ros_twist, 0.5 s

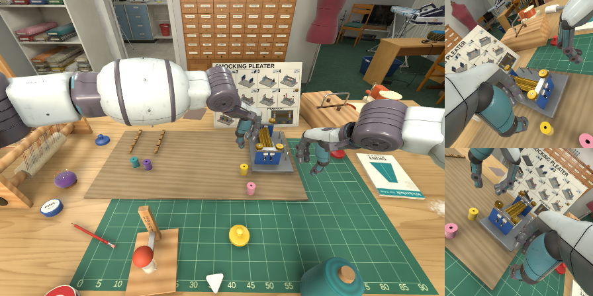R 636 -274 125, 0 -1 -100, 97 23 0, 34, tips 21 30 153, 34 85 155, 9 85 154. L 736 -83 145, 1 0 -100, -77 63 -1, 34, tips 22 -31 153, 33 -85 155, 9 -85 154. Base. Head 0 41. Camera 194 1 583, 75 0 -66, 0 -100 0

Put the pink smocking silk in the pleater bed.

right_twist: {linear: {x: -0.024, y: 0.218, z: -0.056}, angular: {x: 0.01, y: 0.01, z: 0.11}}
right_gripper: {position: 0.035}
right_thumb: {thumb_x: 0.000, thumb_y: 0.000, thumb_z: 0.000}
right_index: {index_x: 0.000, index_y: 0.000, index_z: 0.000}
right_middle: {middle_x: 0.000, middle_y: 0.000, middle_z: 0.000}
left_twist: {linear: {x: -0.008, y: 0.237, z: -0.025}, angular: {x: 0.00, y: 0.00, z: 0.00}}
left_gripper: {position: 0.034}
left_thumb: {thumb_x: 0.000, thumb_y: 0.000, thumb_z: 0.000}
left_index: {index_x: 0.000, index_y: 0.000, index_z: 0.000}
left_middle: {middle_x: 0.000, middle_y: 0.000, middle_z: 0.000}
cmd_vel: {linear: {x: 0.000, y: 0.000}, angular: {z: 0.000}}
head: {pan: 0.00, tilt: 0.00}
